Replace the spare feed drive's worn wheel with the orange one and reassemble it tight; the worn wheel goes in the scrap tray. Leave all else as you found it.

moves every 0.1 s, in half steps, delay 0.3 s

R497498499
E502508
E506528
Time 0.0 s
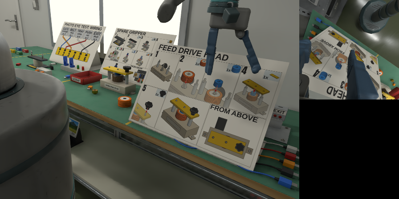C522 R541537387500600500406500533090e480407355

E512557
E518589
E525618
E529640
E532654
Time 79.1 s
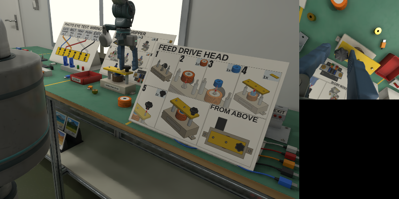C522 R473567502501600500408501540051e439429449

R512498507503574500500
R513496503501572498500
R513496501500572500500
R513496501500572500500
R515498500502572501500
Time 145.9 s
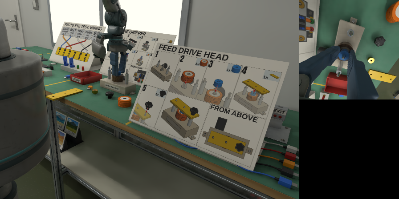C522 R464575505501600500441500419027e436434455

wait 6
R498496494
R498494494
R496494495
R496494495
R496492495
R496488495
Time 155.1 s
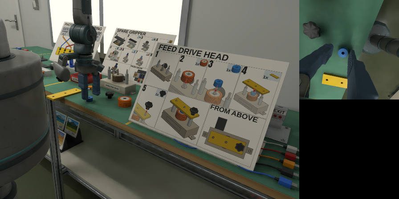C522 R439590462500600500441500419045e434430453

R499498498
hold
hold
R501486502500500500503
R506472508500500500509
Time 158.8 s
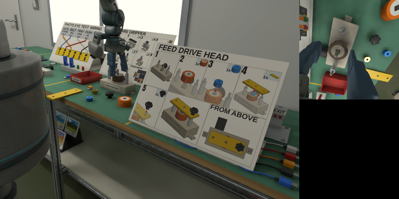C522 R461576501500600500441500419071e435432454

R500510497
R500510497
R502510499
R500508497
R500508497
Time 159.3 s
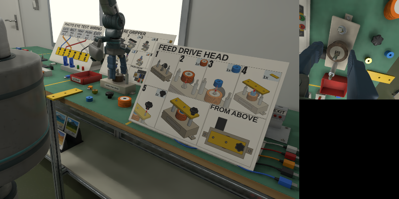C522 R461579502499600500441500419068e436435455

R500506497
R500504497
hold
hold
hold
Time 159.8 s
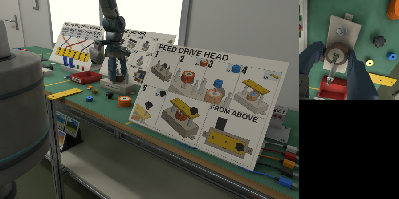C522 R461582502499600500441500419068e437437456

R499498498
R498498501499500498496
hold
R499500498
R499500498
hold
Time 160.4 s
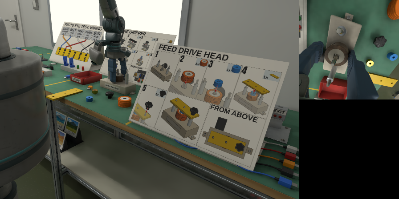C522 R461582502500600500441500419067e437437457

R500498500502500499500
hold
hold
R499498498500500500493
hold
hold
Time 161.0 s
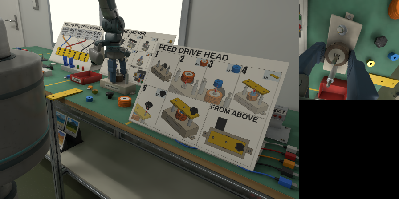C522 R461583502500600500441500419064e437438457

hold
R499498496500500500494
hold
R499498496500500500490
hold
hold
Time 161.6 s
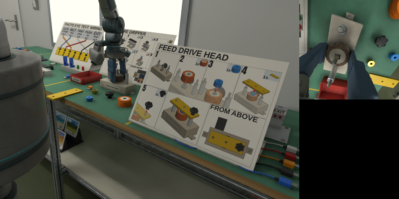C522 R461583502501600500441500419057e437438457

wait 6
R496496495
R499494496
hold
R499492496
R499490496
R499488496
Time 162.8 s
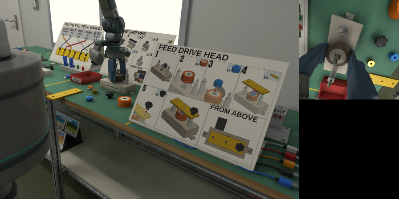C522 R461583502500600500441500419056e437437457

R499488496
R498488497
R496486495
R496484495
R496484495
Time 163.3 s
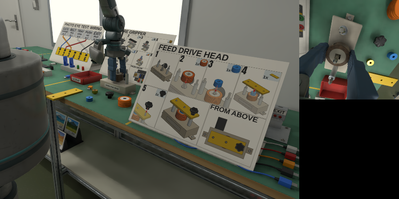C522 R461581502500600500441500419056e436436456

R498484494
R498486494
R498484494
R496484495
R496482495
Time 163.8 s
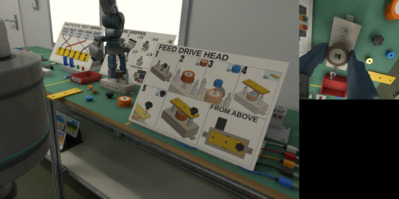C522 R461578502501600500441501419056e436434455

R498486497
R500486497
R500486497
R499484498
R497486500
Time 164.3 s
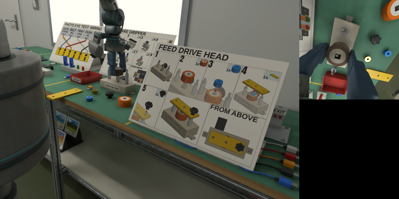C522 R461575502500600500441500419056e435432454

R498486501
R500486500
R500484497
R500484497
R500486497
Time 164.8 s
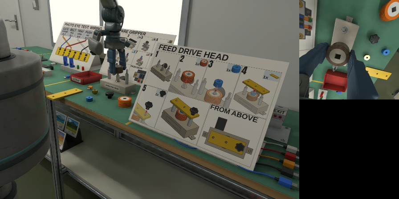C522 R461572502500600500441500419056e434430453

R500486497
R500484497
R500484497
R500484497
R499484498
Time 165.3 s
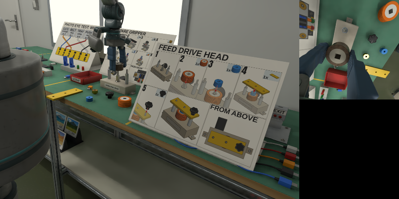C522 R461568502500600500441500419056e433428451

R499484498
R500486497
R502488499
hold
hold
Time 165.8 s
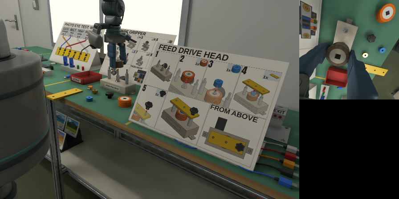C522 R461565502501600500441500419056e433426450

hold
R488496504
R472494513
R455494523
R445498530
R441500531
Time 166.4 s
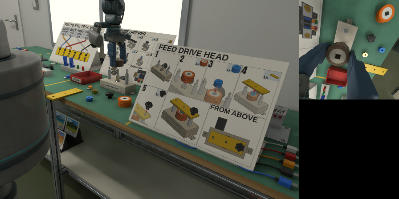C522 R461564503500600500441500419056e432425450

R438498530501500502500
R438498530
R440500529
R442502529
R442504529
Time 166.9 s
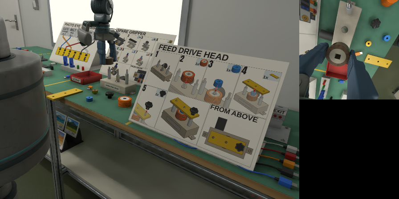C522 R446564511501600500441500419056e424426454

R442504529
R443506527
R446512527
R449520525
R452530525
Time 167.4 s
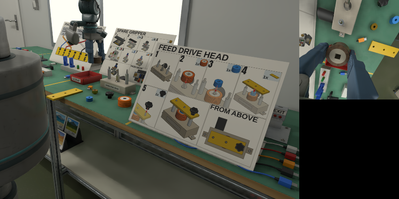C522 R430566519500600500441500419056e415429459

R454536526
R466544517
R481548509
R494542502
R499532496
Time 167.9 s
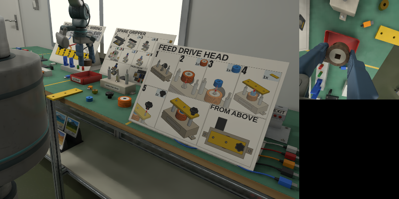C522 R416573527500600500441500419056e407436466

R501516494
hold
hold
hold
R500502497
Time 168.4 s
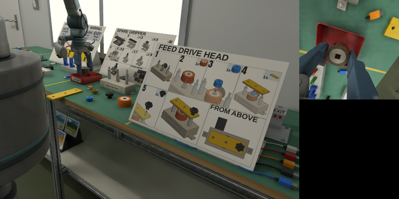C522 R414583528500600500441500419056e407443470

R500506497
R502508499
R502508499
R500510497
R500508497
R500508497
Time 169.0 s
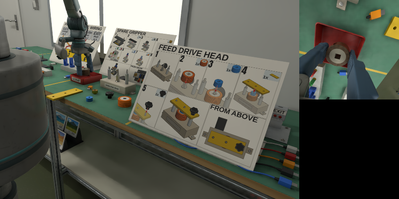C522 R414585528500600500441500419056e407444471

R502508499
R502508499
R502508499
R500508497
R500506497
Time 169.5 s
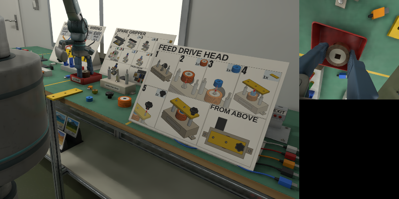C522 R414588528500600500441500419056e407447472

R500504497
R499502498
R499502498
hold
R500500497
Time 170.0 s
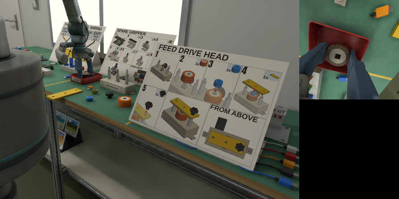C522 R414591529500600500441500419056e407449473

hold
R500498497
R500498497
R500500497
R500500497
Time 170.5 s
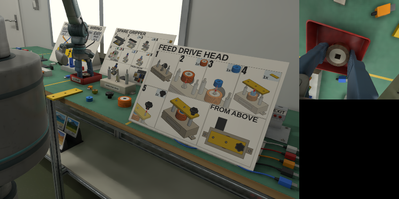C522 R414592529500600500441500419056e407450473

R500500497
hold
R500496497
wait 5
R500498497500500500515
hold
R499496496500500500505
hold
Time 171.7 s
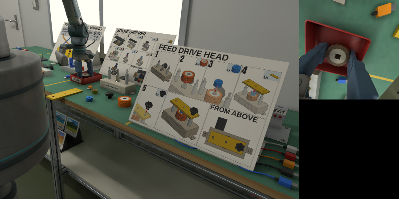C522 R414593528500600500441500419056e407450473

hold
hold
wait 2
R500498497500500500504
R498498497
R496496495
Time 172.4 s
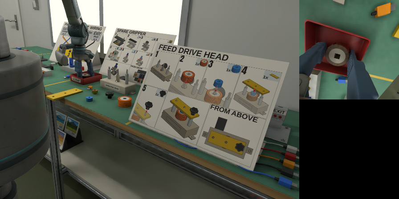C522 R414593528500600500441500419061e407450473

R497488492
R500478493
R502466496
R503454498
R502446499
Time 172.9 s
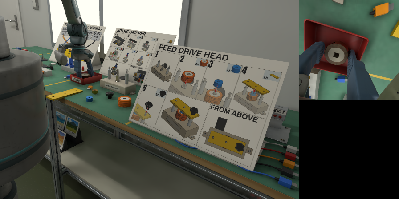C522 R414592528500600500441500419065e407449473

R499444498
R499462498
R499484498
hold
hold
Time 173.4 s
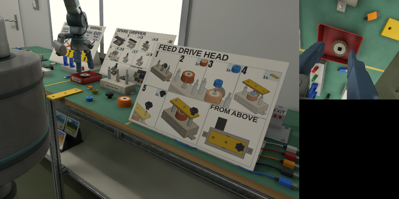C522 R414579528500600500441500419065e406441469

R504484492500502500500
R508470484500506500503
R515454479503508500500
R521448474501508502500
R531452471500512500500
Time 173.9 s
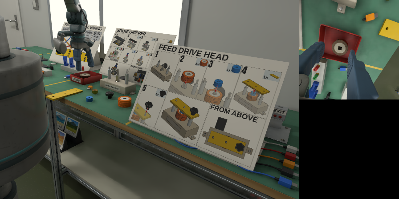C522 R414577527500600500440500420065e406439468

R539466466500514500500
R543478461500516500500
R548486457499518499500
R548488454499518499503
R546488453500518500500
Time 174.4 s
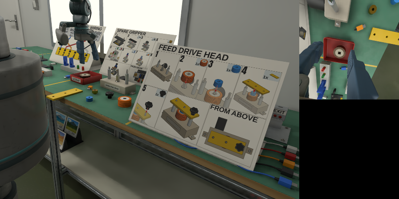C522 R422567520500600501432500427068e410429460

R546490453500518500500
R549492452500518500500
R550494453500518500500
R550496453498518499504
R548496451498518499500
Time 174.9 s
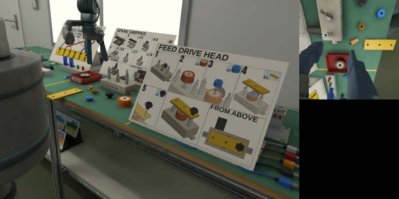C522 R434564508500600501421500439068e417423454

R546494454500518500500
R538494464500514500500
R529496477498510499500
R514496489498506499500
hold
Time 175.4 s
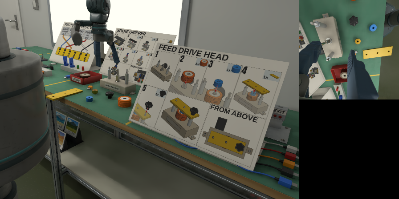C522 R446564497500600501412500452072e425420448

hold
R499498497
R500498496
R507500486500504500500
R516500477500508500500
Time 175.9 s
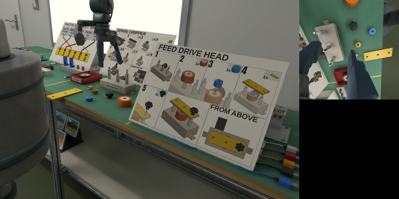C522 R450563494500600500410500457072e427420446

R525500461500514500500
R531500450500518500500
R534502445500520500500
R535502445500520500500
R530504447500520500500
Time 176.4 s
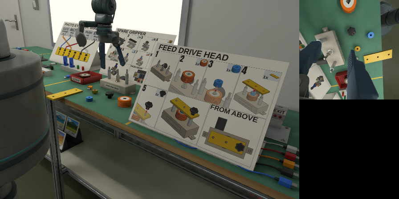C522 R454564488500600500407500464072e429419444

R527506449501518498500
R524514450500516498500
R523522450500516500500
R523526451498516500500
R525526451498514500500
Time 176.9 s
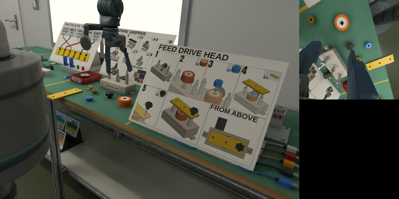C522 R463566475500600501402500481072e436417438

R526524449500514500500
R523524448500514500500
R514538467
R504552488
R500548498
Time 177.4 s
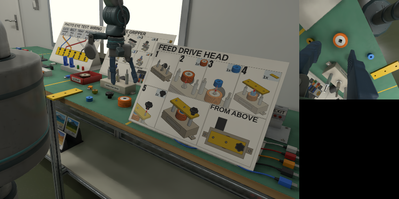C522 R470573461499600500400499495072e445420435

R500532498500500498500
R498514498
hold
hold
hold
